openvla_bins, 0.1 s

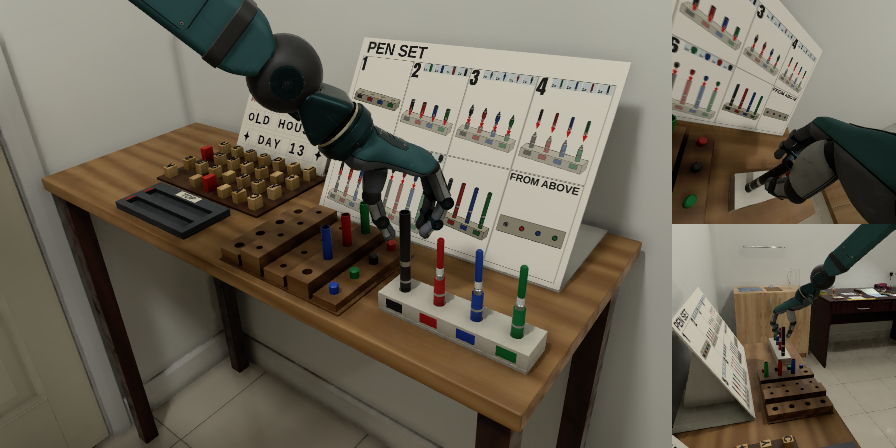R 84 3 680, 12 86 49, 98 -18 7, 26, tips 15 26 124, 24 68 125, 6 67 125. Camera 1257, -7 -87 -48

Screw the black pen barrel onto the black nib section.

127 128 128 128 128 128 70 128 128 128 128 128 128 128 128 128
